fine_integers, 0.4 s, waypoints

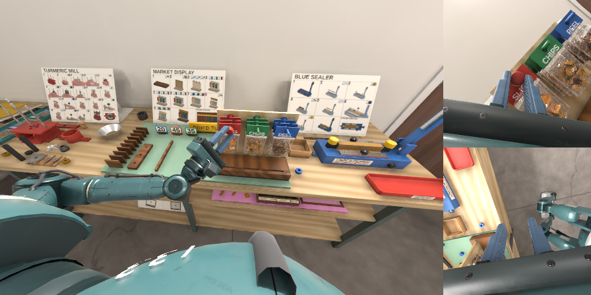R 366 -342 333, -1 0 -100, -99 -14 1, 35. L 468 91 218, 85 -43 31, 6 -50 -87, 21. Base. Head 14 42. Camera 110 20 487, 72 18 -67, 24 -97 0
36577,-34207,33265,23701,-20555,-111,3491,46788,9148,21800,-11024,11431,-20561,2094,0,0,0,2448,7313

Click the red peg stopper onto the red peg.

36594,-34199,33259,23699,-20554,-113,3491,46885,9159,21796,-11023,11402,-20549,0,12,4,0,2475,7324
